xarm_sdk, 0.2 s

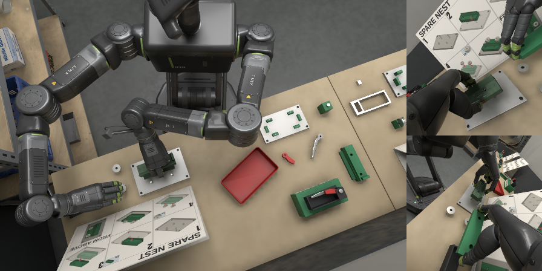R 552 -293 84, 0 0 -100, -35 94 0, 96, tips 15 -14 122, 22 113 120, 5 112 123, -12 107 122, -29 105 102. L 453 -117 74, 10 4 -99, -93 -36 -11, 34, tips 15 -24 124, 23 -73 125, 6 -73 125, -10 -43 56, -22 -42 51. Base. Camera 574 45 1009, -23 0 -97, -1 100 0
right.set_servo_cartesian([551.9, -293.0, 84.1, 179.8, -0.2, -159.4])
right.set_gripper_position(850)
right.move_thumb(14.9, -14.1, 121.8)
right.move_index(21.7, 113.2, 120.1)
right.move_middle(4.6, 112.4, 122.6)
right.move_ring(-12.4, 107.3, 121.8)
right.move_little(-28.5, 104.6, 102.1)
left.set_servo_cartesian([452.6, -117.4, 74.5, -173.9, 0.0, -68.8])
left.set_gripper_position(298)
left.move_thumb(15.5, -24.3, 124.0)
left.move_index(23.4, -73.0, 125.0)
left.move_middle(5.9, -73.0, 124.9)
left.move_ring(-10.4, -43.3, 55.6)
left.move_little(-21.9, -41.9, 51.1)
base.move(0.0, 0.0, 0.0)

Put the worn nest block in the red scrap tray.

right.set_servo_cartesian([551.9, -293.0, 84.5, 179.9, -0.2, -159.4])
right.move_thumb(13.6, 11.9, 124.8)
right.move_index(19.9, 82.3, 126.9)
right.move_middle(5.1, 96.2, 125.0)
right.move_ring(-12.4, 107.2, 121.8)
right.move_little(-28.5, 104.8, 102.3)
left.set_servo_cartesian([449.4, -104.6, 76.3, -173.9, 0.1, -68.3])
left.set_gripper_position(165)
left.move_thumb(19.3, -62.5, 107.2)
left.move_index(21.6, -52.9, 119.1)
left.move_middle(5.3, -52.0, 117.0)
left.move_ring(-10.2, -42.8, 55.7)
left.move_little(-21.3, -41.2, 51.6)
base.move(-0.1, 0.1, 0.0)
